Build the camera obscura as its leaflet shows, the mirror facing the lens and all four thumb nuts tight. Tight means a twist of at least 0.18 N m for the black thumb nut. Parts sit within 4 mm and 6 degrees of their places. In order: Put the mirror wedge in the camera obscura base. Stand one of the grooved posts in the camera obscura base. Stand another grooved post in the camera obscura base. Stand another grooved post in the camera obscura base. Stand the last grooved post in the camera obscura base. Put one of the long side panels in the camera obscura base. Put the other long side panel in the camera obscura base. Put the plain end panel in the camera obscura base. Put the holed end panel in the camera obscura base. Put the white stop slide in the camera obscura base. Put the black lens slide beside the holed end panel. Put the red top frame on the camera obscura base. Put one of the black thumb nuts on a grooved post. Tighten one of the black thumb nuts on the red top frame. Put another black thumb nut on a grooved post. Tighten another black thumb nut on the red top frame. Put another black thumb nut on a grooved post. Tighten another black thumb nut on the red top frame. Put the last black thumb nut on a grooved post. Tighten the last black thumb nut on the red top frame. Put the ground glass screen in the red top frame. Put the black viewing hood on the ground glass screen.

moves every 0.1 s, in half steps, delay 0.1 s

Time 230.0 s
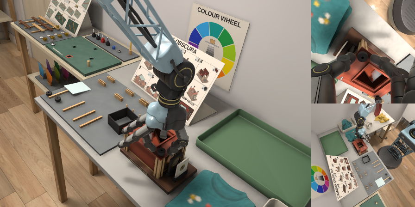C536 R522655402500600500400500508033t500471676i530621660m500526678r470625657e452503363

R500500500500412500500
R500500500500446500500
Ri500503497
hold
hold
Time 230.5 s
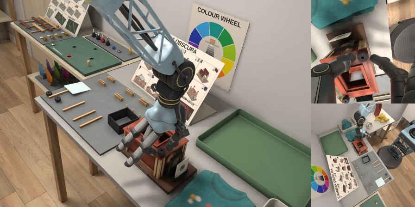C536 R522655402500600500410500457033t500471676i530620661m500526678r470625657e453506354

R500502500500500500500t500502500i500505496m500498500
R500504500t500505500m500495500e503506488
R500504500t500509500e503510482
R501502498500508500500t500505500m500495500e504506486
R500502500500540500500t500501500m500495500
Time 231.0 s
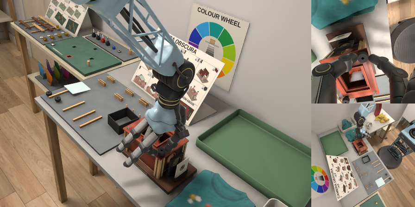C536 R522656402500600500409500459023t500476676i530624657m500522678r470625657e454507352

R498502499500576500500t500501500m500499500
R498500499500596500500t500505498i500499501m500495498r500498501
R500500500500600500500t500509497i500495504m500490496r500494505
R500500500500600500500t500512496i500493506m500486495r500493506
R500498500500600500500i500493506r500492506
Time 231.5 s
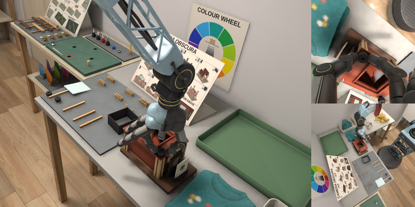C536 R522656402500600500405500533021t500476676i530622660m500520678r470621660e453504361

R500498500500602500500i500492506m500486495r500492506
R498498499500600500500i500492506r500492506
R498498499500600500500i500492506r500492505
R498500499500600500500i500492505r500492505
R498498499500600500500i500493504r500492505
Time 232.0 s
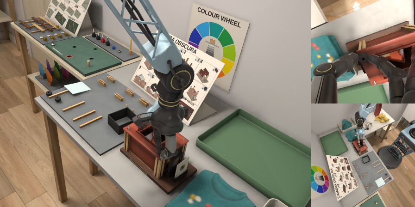C536 R522656402500600501482499598020t500477676i530610669m500521678r470608670e450500376

R500498500499600502500i500497502r500492505
R500498500499600502500i500495503r500492504
R500500500498600499500
R500500500498600499500t500509497i500497501r500495502
R501500498500600500500i500498501r500496502
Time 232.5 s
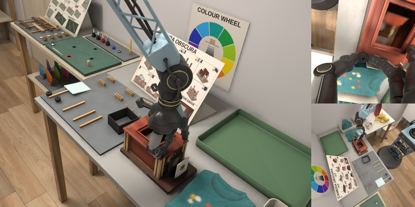C536 R522656402500600500563500578020t500478676i530602673m500521678r470598675e449499387

R501500498500600500500i500498501
R498500499500600500500i500496502
R498500499500600500500
R498500499500600500500
R498500499499600502500
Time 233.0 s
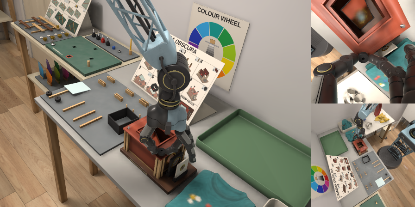C536 R522656402500600500599500484020t500478676i530598675m500521678r470594677e446499402

R500500500499602502500i500498501
R501500498500600500500
R498498499500600500500
R498498499500600500500
R498500499500600500500
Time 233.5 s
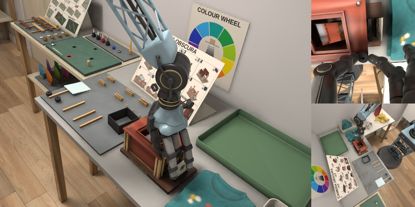C536 R522656402500600501543501410020t500477676i530597676m500521678r470594677e444502415

R498498499500600500500
R498500499499600502500
R498500499499598502500
R498498499500596500500
R498498499500596500500
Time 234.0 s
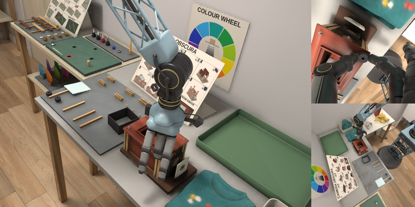C536 R522656402500600501461501408020t500477676i530597676m500520678r470594677e443506426

R498500499500596500500
R498500499499596502500
R498498499499594502500
R498500499498592499500e490538559
R498498499498588499500
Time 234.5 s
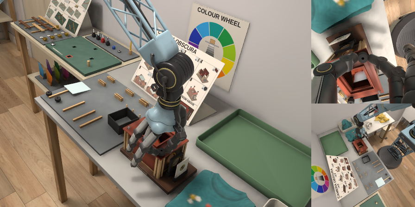C536 R522656402500600500402501483020t500477676i530597676m500520678r470594677e441515442

R500498500500564500500
R501500498500528500500
R499498497500506500500
hold
Rm500487495
